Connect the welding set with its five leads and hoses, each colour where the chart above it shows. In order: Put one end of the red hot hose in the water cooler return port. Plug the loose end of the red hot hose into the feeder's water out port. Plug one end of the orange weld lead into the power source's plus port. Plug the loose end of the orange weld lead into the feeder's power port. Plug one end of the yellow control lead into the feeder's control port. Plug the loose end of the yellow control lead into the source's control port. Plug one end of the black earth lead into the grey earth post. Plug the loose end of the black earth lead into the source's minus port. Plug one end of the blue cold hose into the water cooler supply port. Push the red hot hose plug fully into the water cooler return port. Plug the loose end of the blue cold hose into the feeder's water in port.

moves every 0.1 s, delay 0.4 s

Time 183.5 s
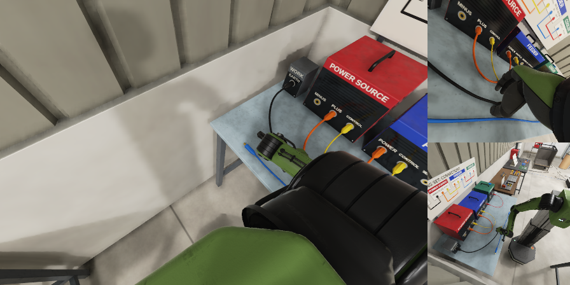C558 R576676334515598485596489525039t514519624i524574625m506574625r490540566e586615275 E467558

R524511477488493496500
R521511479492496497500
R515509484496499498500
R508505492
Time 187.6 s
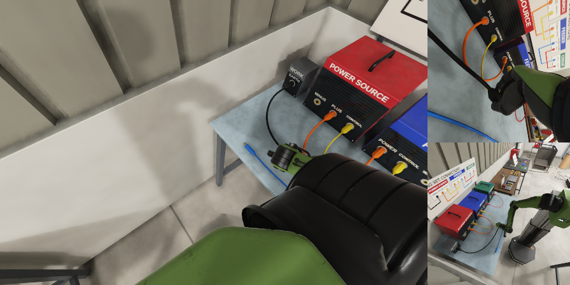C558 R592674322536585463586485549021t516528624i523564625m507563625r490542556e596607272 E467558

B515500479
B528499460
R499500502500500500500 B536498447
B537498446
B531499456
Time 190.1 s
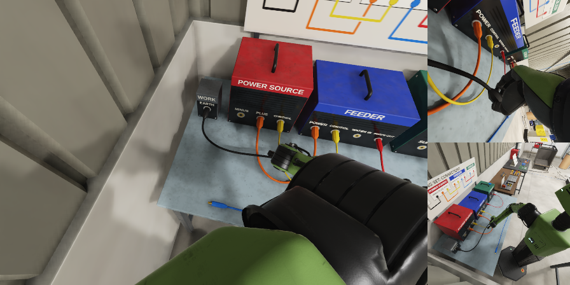C559 R593674321536585462586485549021t515528624i523564625m507563625r490543556e596607271 E467558

hold
hold
hold
hold
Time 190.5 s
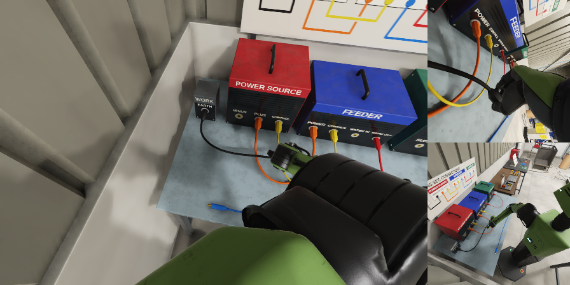C558 R592673322536585463586485549021t514528624i523564625m507563625r490543556e595607272 E467558

R497499502498498501500
R492499506494495502500
R487500510491492503500
R485500513489489504500
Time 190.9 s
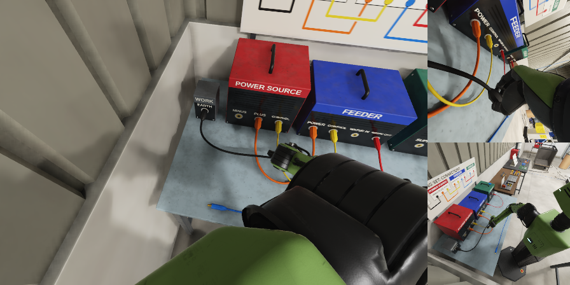C558 R592673322536585462586485549021t514528624i523564625m507563625r490543556e596607272 E467558

R483500513488487504500
R483500513487487504500
R483500513488487504500
R482500513488487505500
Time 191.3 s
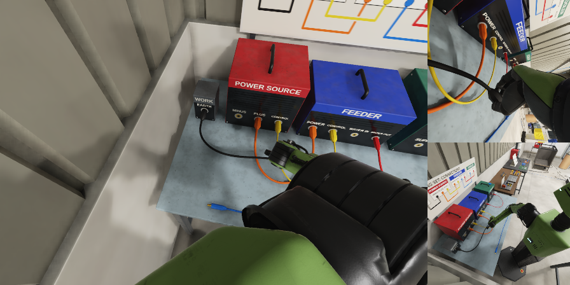C558 R589673324537583458583491556021t514528624i523564625m507563625r490543556e594609274 E467558

R482500513489487505500
R482500513489486505500
R483500513489486504500t506538482
R483500512489486504500
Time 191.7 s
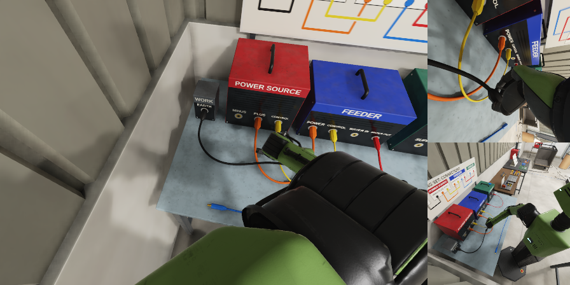C558 R582673330541577451570508571021t515528624i523564625m507563625r490543556e589612277 E467558

R482500512490486504500
R482500512490485504500
R483500512491485504500
R483500512491485504500
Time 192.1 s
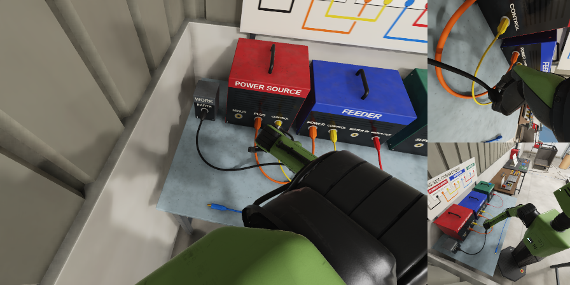C558 R575673335547571447553525581021t515528624i523564625m507563625r490543556e584616280 E467558

R482500511491485504500
R482500511491484504500
R483499511492484503500
R483499511492484503500
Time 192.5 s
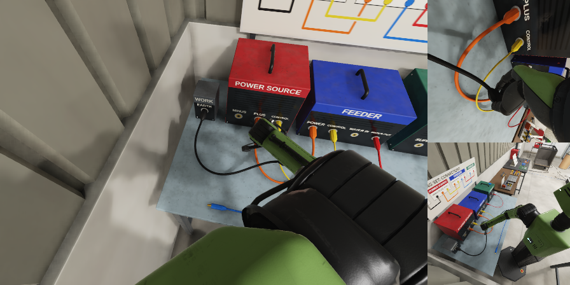C558 R568673340555566448533540586021t515529624i523564625m507563625r490543556e578619283 E467558

R483500510492484503500
R483500511492484503500
R483500511493484503500
R483500510493484502500
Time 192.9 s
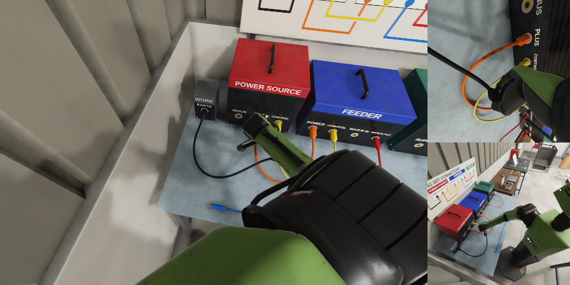C558 R561673345563562454510553584021t515529624i523564625m507563625r490543556e572622286 E467558

R483500510493483502500
R483499510494483502500
R483499510494483502500
R484499510494483502500
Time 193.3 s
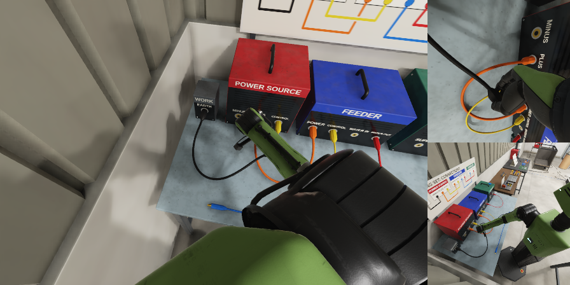C558 R554673350571559463488562578020t515529624i523564625m507563625r490543556e566624289 E467558

R484499510495482501500
R484499509495482501500
R484499509496483501500
R484499509496483501500
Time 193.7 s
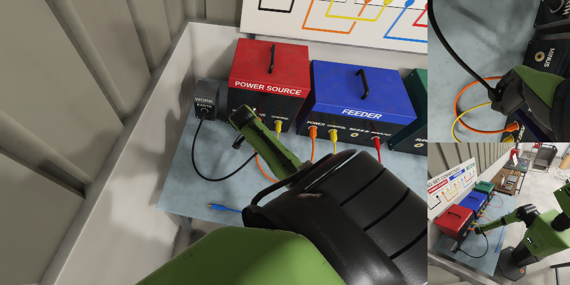C558 R547673354578558476468569565020t516529624i523565625m507563625r490543556e560625291 E467558

R484499509496482500500
R485499510496482500500
R485500510496482500500
R484501510497482500500
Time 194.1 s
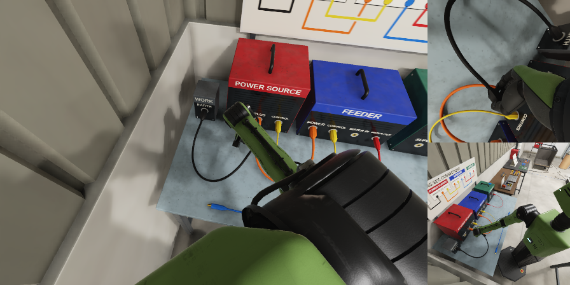C558 R541673358581558493452572550020t516529624i523565625m507563625r490543556e555626292 E467558

R482503513498482500500
R480507516498482501500t503537483i498481493
R479514520499486502500
R480520522500492504500
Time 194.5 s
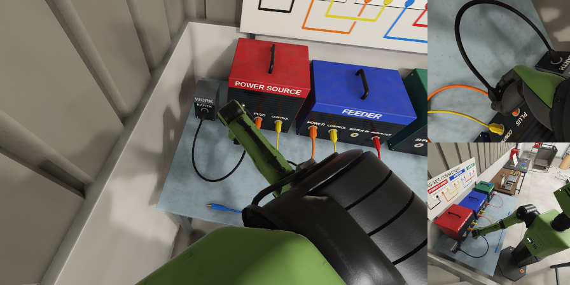C558 R534672363581558512441575531020t516529624i523565625m507563625r490543556e551627293 E467558

R484519519501496504500
R488514514501498503500
R493507506501499502500
R497502501
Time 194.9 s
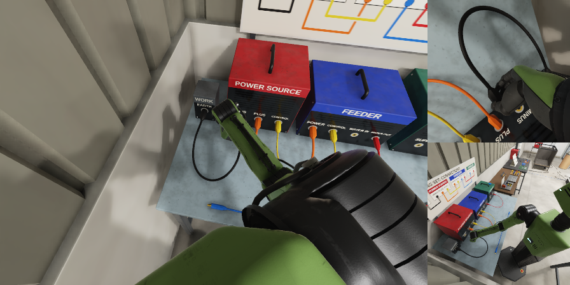C558 R527676370575559529435575513020t516529624i524565625m507563625r490543556e544627296 E467558

hold
hold
hold
hold
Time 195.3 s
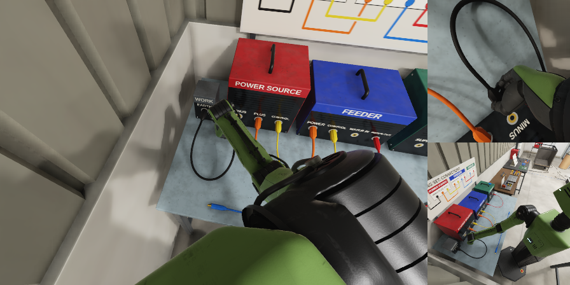C558 R522682376571562533432572511020t516529624i524565625m507563625r490543556e539626299 E467558

hold
R499499500
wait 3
R501500507
R502500514500500499500
R503499519499499498500
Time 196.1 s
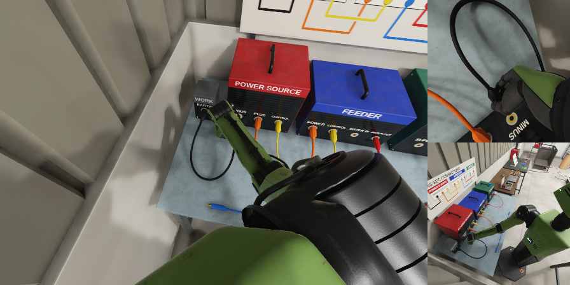C558 R521682376571562533432572512020t516529624i525565625m507563625r490543556e538626299 E467558

R503499520
R502499517
R502499513500500499500
R501499507
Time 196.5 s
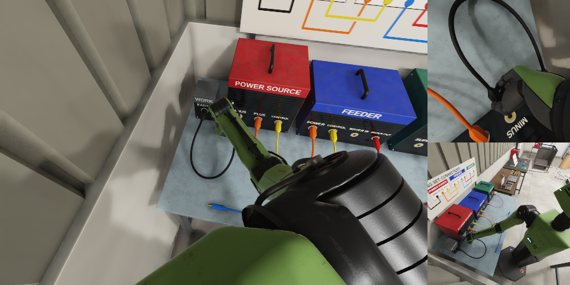C558 R522682380572561533432573511020t516529624i525565625m507563625r490543556e537625302 E467558

hold
hold
R499500499500500500500
hold
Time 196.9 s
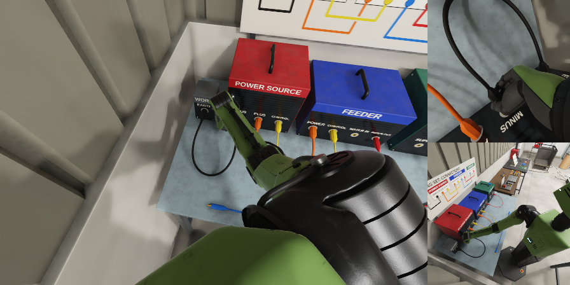C558 R523682387572561533433574510020t516529624i525565625m507563625r490543556e535621308 E467558

hold
R501500502
R501500505
R501499507
R501499508
R501500507500501500500
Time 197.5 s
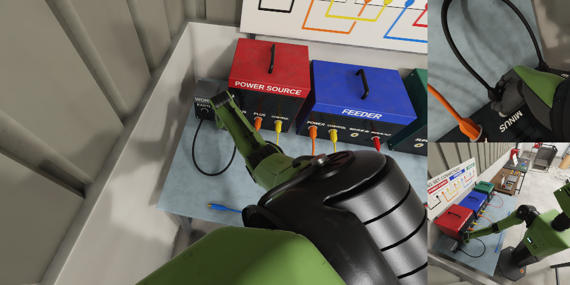C558 R523682387572561534433574510020t516529624i525565625m507563625r490543556e534621308 E467558

R501500505
Rt502537483m498483493
hold
hold
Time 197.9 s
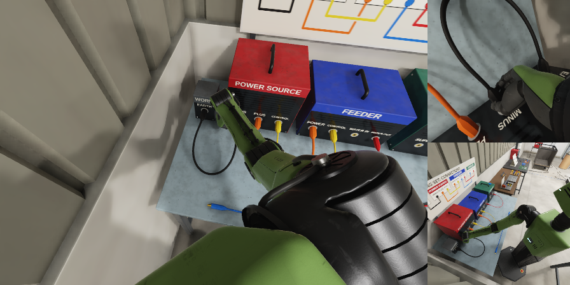C558 R524682390572560534433574510020t516529624i525565625m507563625r490543556e533619311 E467558

R502500506
R503500509
R503499511t502537483m501484493
R503499511
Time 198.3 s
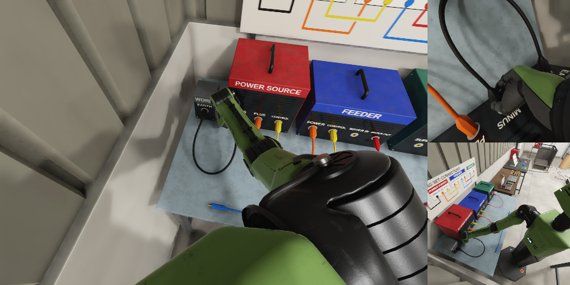C558 R524682391573560533434574511020t516529624i524565625m505563625r490543556e533619312 E467558

R503498513
R504498514
R504499514
R503499510
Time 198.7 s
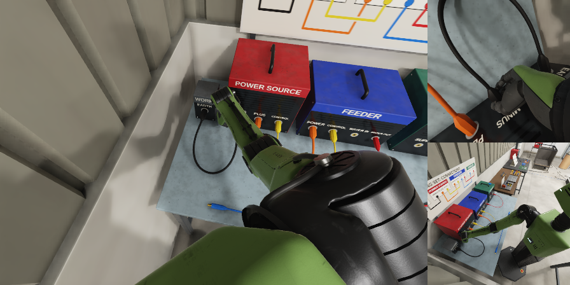C558 R525682393573560533434574511020t517529624i525565625m505563625r490543556e532617314 E467558

R502500505t502537483i496480493m499482492
R501500502
R501500501
R501500502500500500500
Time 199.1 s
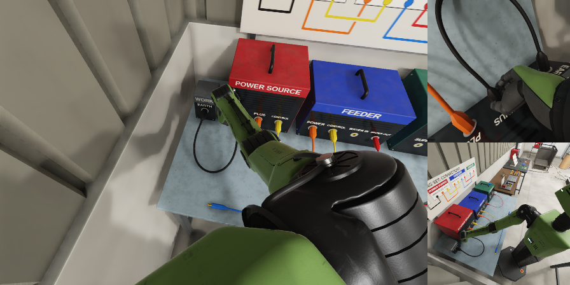C558 R525682395573560532434574510020t518529624i525565625m506563625r490543556e531615317 E467558

hold
hold
R500500500
R500500499
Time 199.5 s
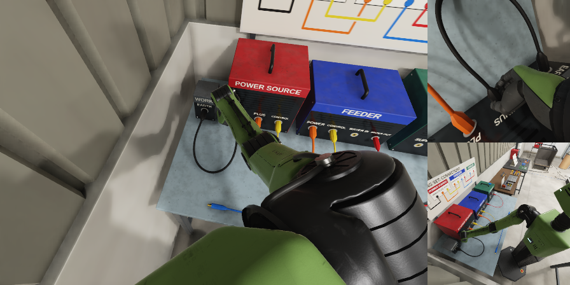C558 R525682394573560533434574511020t518529624i525565625m507563625r490543556e531616315 E467558

R500500498499500500500
Rt502529489i497485495m499486494
R500500500500500500500t501510497i499495498m500495498
Rt500499500i500501500m500501500
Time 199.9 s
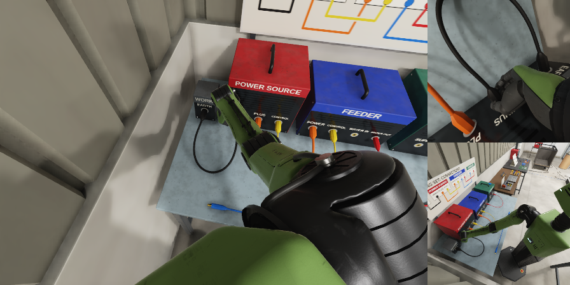C558 R525682394573560533434574510020t517529624i525565626m507563625r490543556e532616315 E467558

R497496499t500498500i500502500m500502500
R491491496498501500500t500497500i500503500m500503500
R485482486496502500500t500496500i500503500m500504500
R483476475494502500500t499493500i500507500m500508500r500498504
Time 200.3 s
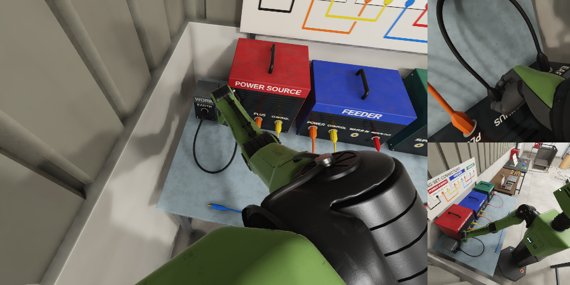C558 R525682394573560533434574510021t517528624i525565626m506563625r490543556e532616315 E467558

R485475464493502499500i499505500r500497506
R488477457493503499500t499497500r500498507
R491482452492503499500t499499500r500500506
R491488451492502499500
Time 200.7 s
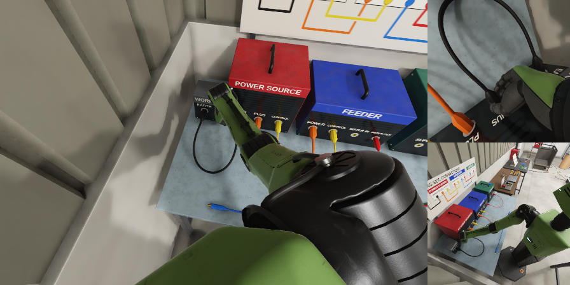C558 R521678391573562530434574509028t517525624i525569626m506567625r490543556e531617313 E467558

R492492459494501500500
R495495470495501500500r500500501
R497497484
hold
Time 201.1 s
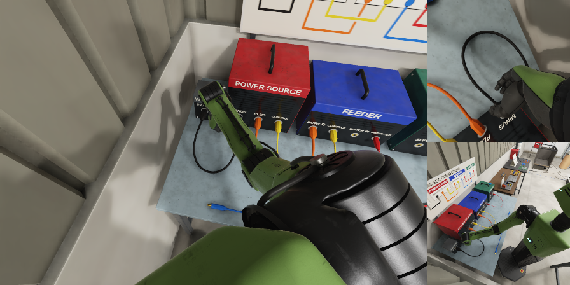C558 R515668374574563522435576503039t516520624i524574626m506573625r490540564e532623305 E467558

hold
hold
R500500500 B499500501
B495500503
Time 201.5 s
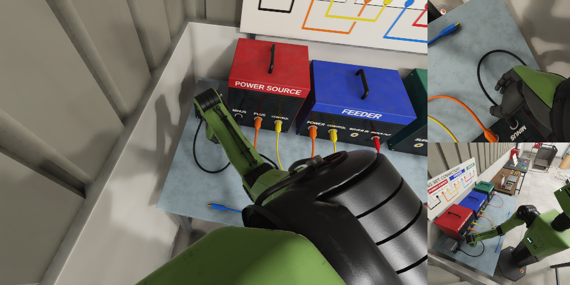C558 R513666360574565517434575499039t516519624i524574626m506573625r490540566e532627298 E467558

B487500505
B477500506
B467500505
B459501505
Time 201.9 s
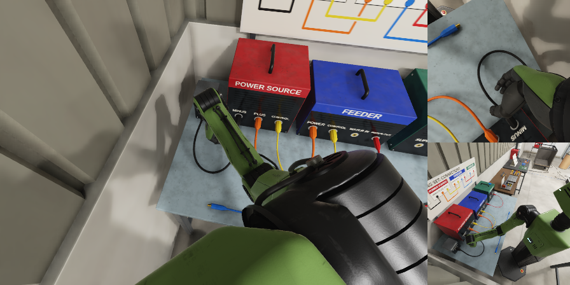C558 R513666360574565516434576499039t516519624i524574626m506573625r490540566e532627298 E467558

B451501509
B444501514
R500500499 B439501519
B435501522
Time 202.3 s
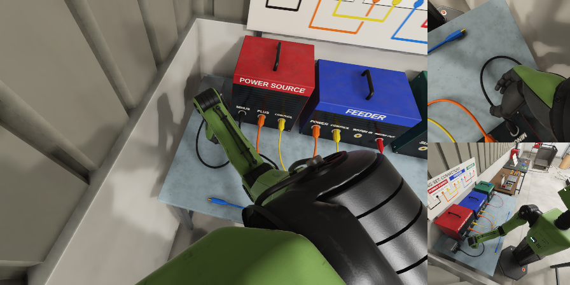C559 R513666360575565516435576499039t516519624i524574626m506573625r490540566e533627297 E467558

B432500526
R500499499 B431500528
B431500528
B432500529
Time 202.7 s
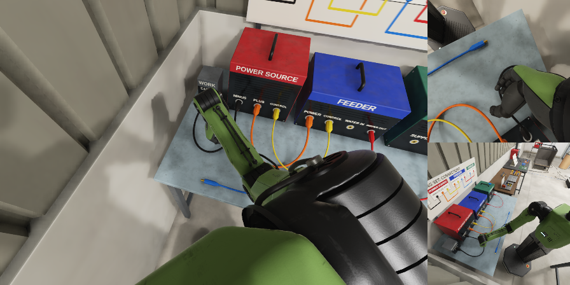C558 R513666360574565516435576499039t516519624i524574626m506573625r490540566e532627298 E467558

B434500530
B439500528
B445500526
B451500524
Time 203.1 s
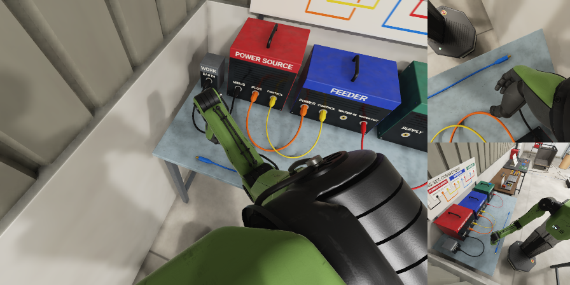C558 R513666360574565516434576499039t516519624i524574626m506573625r490540566e532627298 E467558

B458500520
B467500516
R500501501 B477501512
B486501507
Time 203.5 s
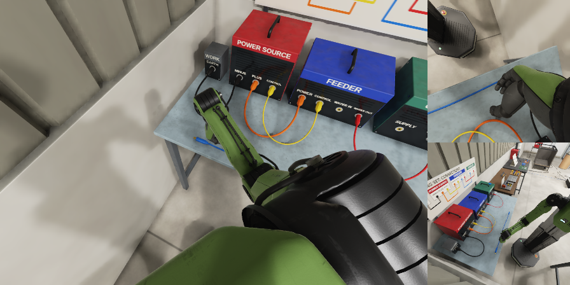C558 R513666360574565517434575499039t516519624i524574626m506573625r490540566e532627299 E467558

hold
B501501495
B505501485
B508501474
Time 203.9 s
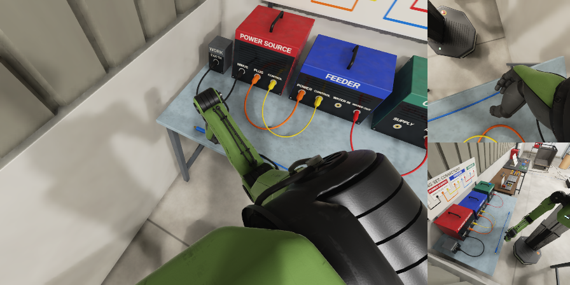C558 R513666360574565517434575499039t516519624i524574626m506573625r490540566e532627299 E467558

R501500500500501500500 B510501464
B512500455
B515500448
B517500441
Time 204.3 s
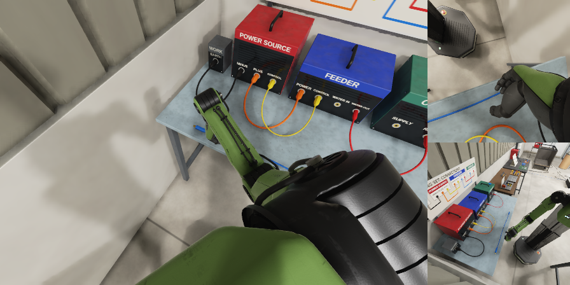C558 R513666360574565516435576499039t516519624i524574626m506573625r490540566e533627298 E467558

B519500434
R500500500 B520499427
R501500500 B522499421
B523499417
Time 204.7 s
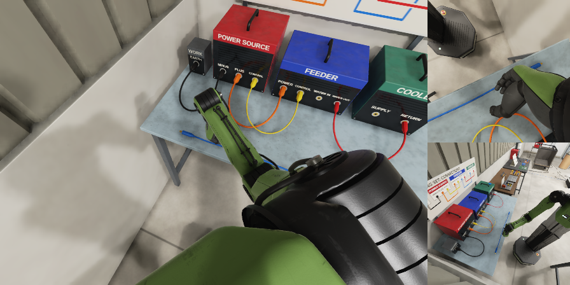C558 R513666360575565516435576499039t516519624i524574626m506573625r490540566e532627298 E467558

R501500500 B524498415
B525498411
B525498411
B525498412
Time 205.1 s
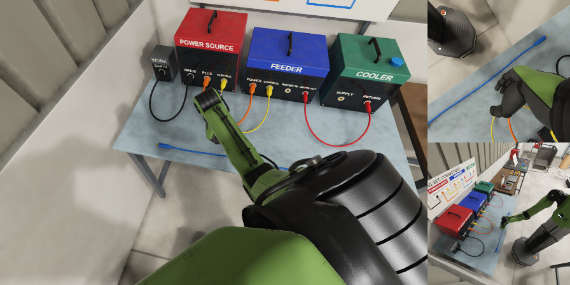C558 R513666360575565516435576499039t516519624i524574626m506573625r490540566e533627298 E467558

B524498413
B523498416
B522498421
B522498426
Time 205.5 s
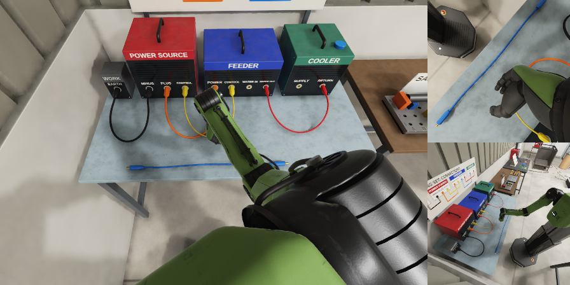C558 R514666360575565516435576499039t516519624i524574626m506573625r490540566e533627298 E467558

B520498432
B518498439
R500500500 B515499447
B513499456
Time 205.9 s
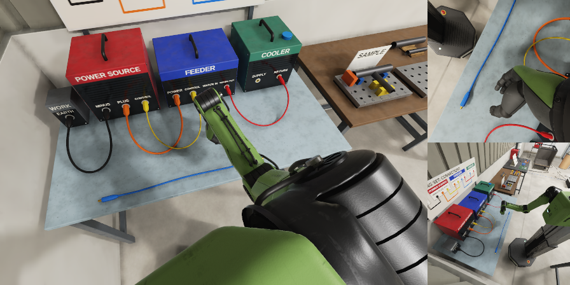C558 R513666360575565516435576499039t516519624i524574626m506573625r490540566e533627298 E467558

B511499464
B508499474
R499499500 B505499484
B502499493
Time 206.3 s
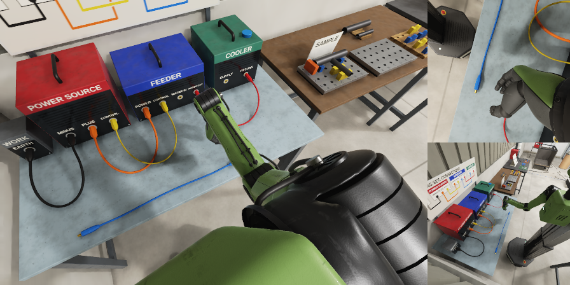C558 R513666360575565516435576499039t516519624i524574626m506573625r490540566e533627298 E467558

R499499499
hold
R500500500
hold
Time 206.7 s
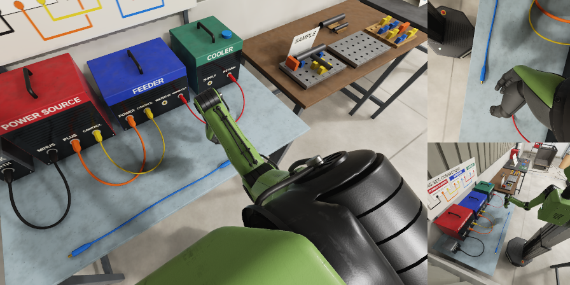C558 R513666360575565516435576499039t516519624i524574626m506573625r490540566e532627298 E467558

hold
hold
hold
R500501498502503501500 B500500500
